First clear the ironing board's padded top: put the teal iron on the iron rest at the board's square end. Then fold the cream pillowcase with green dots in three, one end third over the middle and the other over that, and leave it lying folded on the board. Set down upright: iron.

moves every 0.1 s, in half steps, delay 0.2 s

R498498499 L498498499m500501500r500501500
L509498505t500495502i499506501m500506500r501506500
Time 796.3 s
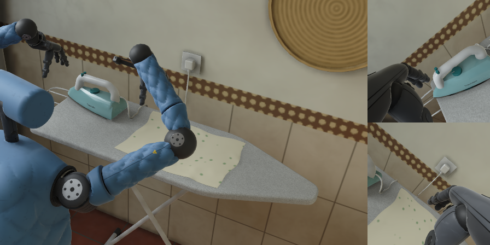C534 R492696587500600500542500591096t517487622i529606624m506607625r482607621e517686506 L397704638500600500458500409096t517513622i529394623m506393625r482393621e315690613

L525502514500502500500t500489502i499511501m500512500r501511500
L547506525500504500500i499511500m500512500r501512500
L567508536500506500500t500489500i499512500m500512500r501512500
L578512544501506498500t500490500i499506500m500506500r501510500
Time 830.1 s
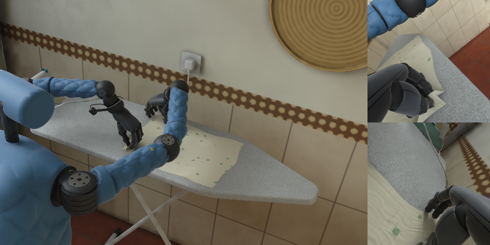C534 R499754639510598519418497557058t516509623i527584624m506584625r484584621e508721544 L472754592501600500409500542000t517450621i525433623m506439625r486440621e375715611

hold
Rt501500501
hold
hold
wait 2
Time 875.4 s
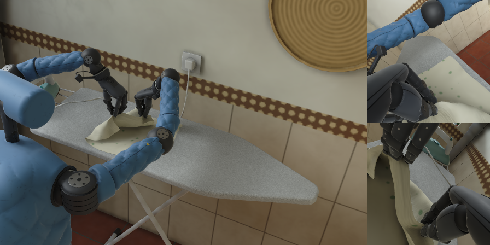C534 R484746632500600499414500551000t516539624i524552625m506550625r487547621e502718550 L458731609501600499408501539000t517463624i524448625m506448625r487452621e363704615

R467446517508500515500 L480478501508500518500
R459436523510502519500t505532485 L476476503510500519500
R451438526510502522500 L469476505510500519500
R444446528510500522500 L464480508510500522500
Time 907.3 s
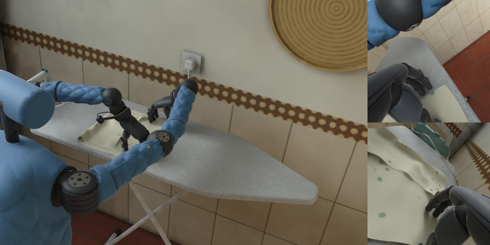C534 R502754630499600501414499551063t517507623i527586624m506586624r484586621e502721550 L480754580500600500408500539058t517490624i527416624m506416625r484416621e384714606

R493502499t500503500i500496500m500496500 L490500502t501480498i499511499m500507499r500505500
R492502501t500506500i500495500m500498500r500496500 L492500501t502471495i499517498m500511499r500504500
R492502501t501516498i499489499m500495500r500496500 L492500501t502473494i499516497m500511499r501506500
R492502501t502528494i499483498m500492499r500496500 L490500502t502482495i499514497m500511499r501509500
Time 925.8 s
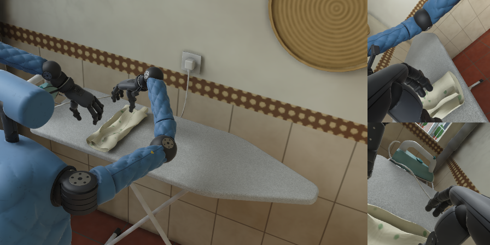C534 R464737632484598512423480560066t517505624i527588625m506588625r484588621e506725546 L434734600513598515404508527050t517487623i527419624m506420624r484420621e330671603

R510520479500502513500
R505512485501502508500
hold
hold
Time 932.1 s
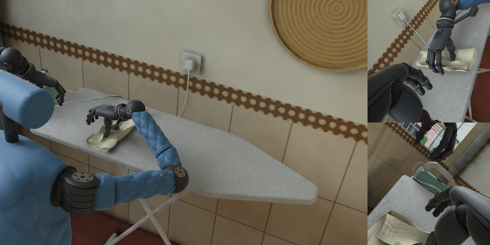C534 R442750609470593520422464552066t517505624i527588625m506588625r484588621e516741530 L398723605500600500413500451060t517491623i527415624m506415624r484415621e299683603

R490494502
R493490502
R496486502
R497484500
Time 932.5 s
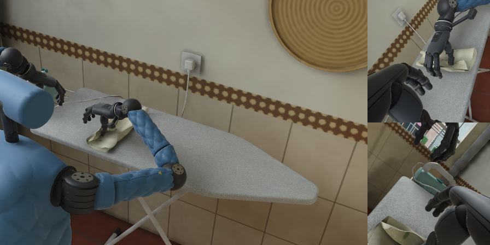C534 R438749610470593520422464552066t517505624i527588625m506588625r484588621e515741533 L398723605500600500413500451060t517491623i527415624m506415624r484415621e299683603

R497484500
hold
hold
R500496497
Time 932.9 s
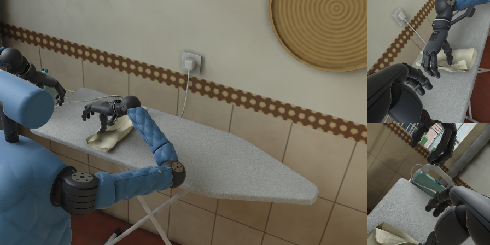C534 R438747611470593520422464552066t517505624i527588625m506588625r484588621e514739534 L398723605500600500413500451060t517491623i527415624m506415624r484415621e299683603

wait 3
R492498503
R485500508502502501500
R484500510
R488498511
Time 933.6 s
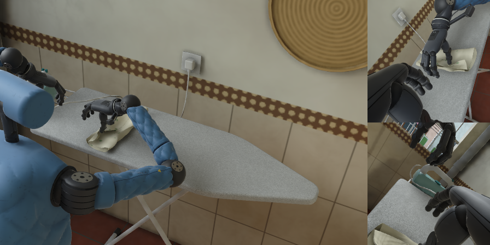C534 R437746611470593520422464552066t517505624i527588625m506588625r484588621e514739535 L398723605500600500413500451060t517491623i527415624m506415624r484415621e299683603

R494496513
R497496516
R503496518
R507498522
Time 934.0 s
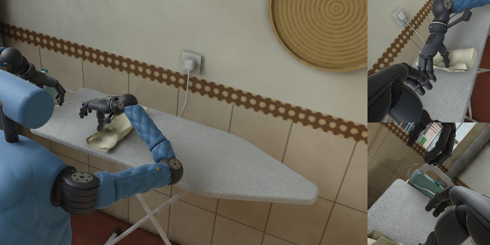C534 R435746615470593521423463552066t517505624i527588625m506588625r484588621e512739537 L398723605500600500413500451060t517491623i527415624m506415624r484415621e299683603

R510498525
R512498523
R513496525
R516498527
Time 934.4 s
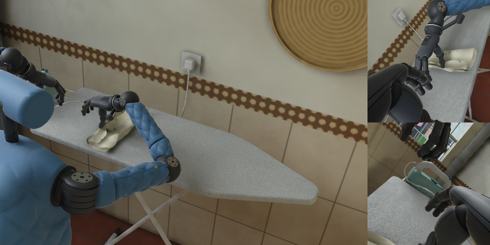C534 R436746620470593521423463552066t517505624i527588625m506588625r484588621e510739540 L398723605500600500413500451060t517491623i527415624m506415624r484415621e299683603

R516498530e488492516
R515498529
R516496527
R513496527
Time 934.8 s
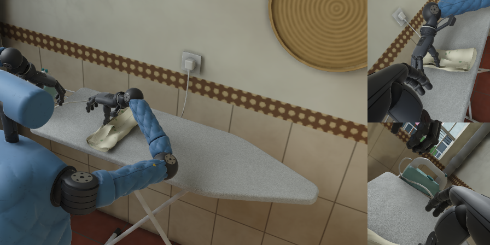C534 R440747626470593521423463552066t517505624i527588625m506588625r484588621e508738543 L398723605500600500413500451060t517491623i527415624m506415624r484415621e299684603

R512498526
R512498523
R507496514
hold
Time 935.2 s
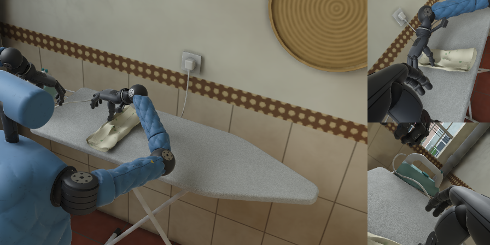C534 R443747633470593521423463552066t517505624i527588625m506588625r484588621e505737546 L398723605500600500413500451060t517491623i527415624m506415624r484415621e299684603

hold
hold
R500498497
hold
hold
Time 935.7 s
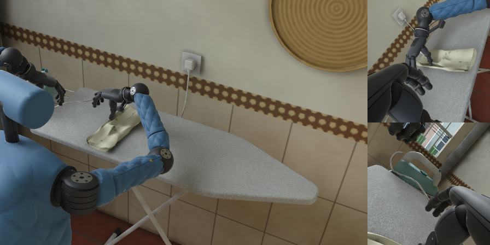C534 R444746635470593521423463552066t517505624i527588625m506588625r484588621e504737547 L398723605500600500413500451060t517491623i527415624m506415624r484415621e299684603

R503498497
hold
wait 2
R504480493500500503500t500503500i500496500m500496500r500496500
R509462484
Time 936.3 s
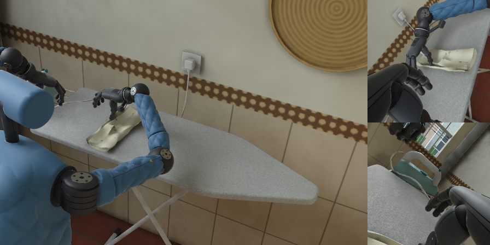C534 R444747635470593521423463552066t517505624i527588625m506588625r484588621e504737547 L398723605500600500413500451060t517491623i527415624m506415624r484415621e299684603

R515462476500500503500
R519476472500500503500t500503500i500497500m500497500r500497500
R525490461m500498500
R533496452t500503500i500497500m500496500r500496500
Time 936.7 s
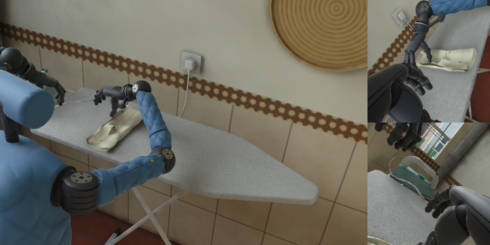C534 R446741632468592521424462552060t517508624i527584625m506584625r484584621e506736546 L398723605500600500413500451060t517491623i527415624m506415624r484415621e299684603

R532500448t500503500e532506456
R526504448t500503500i500498500
R515510458499498502500t500500499i500499500
R503518469t500508499i500495499m500497499r500499500
